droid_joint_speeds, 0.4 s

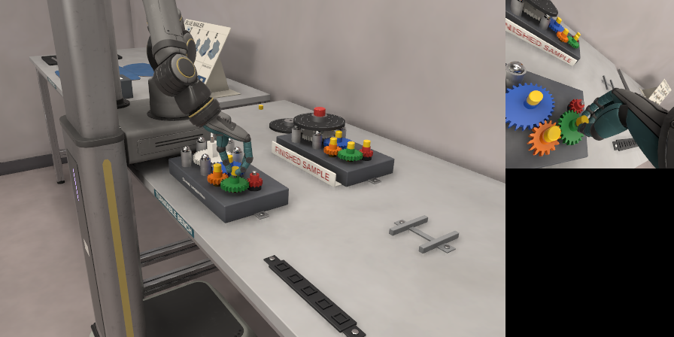R joints 137 20 27 126 49 36 -116, 34 -356 94, 0 0 -100, 81 -59 0, 8, tips 13 29 105, 18 52 106, 3 47 106. Torso joints 575. Base. Camera -381 -1094 457, 48 78 -40, 85 -53 0

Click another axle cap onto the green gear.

[0.00, 0.03, 0.00, 0.00, 0.01, -0.03, -0.03, 1.00, 0.000, 0.000, 0.000, 0.000, 0.000, 0.000, 0.000, 0.000, 0.000, 0.000, 0.000, 0.000, 0.000]
